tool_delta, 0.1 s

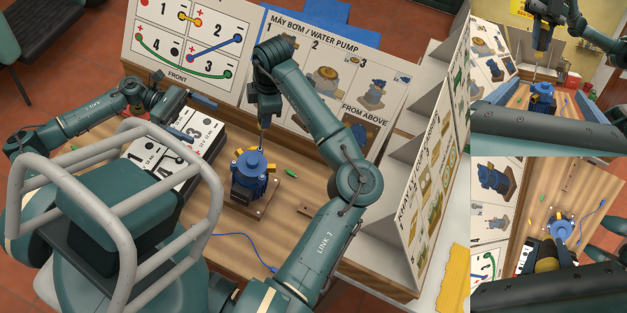R 98 852 634, 2 100 0, 10 0 -99, 29. L -56 919 666, 88 1 -47, -47 -1 -88, 110. Base. Camera 1163, 3 85 52, 100 -3 0

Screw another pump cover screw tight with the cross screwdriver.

R500500503500500500471 L500500500 B500500500
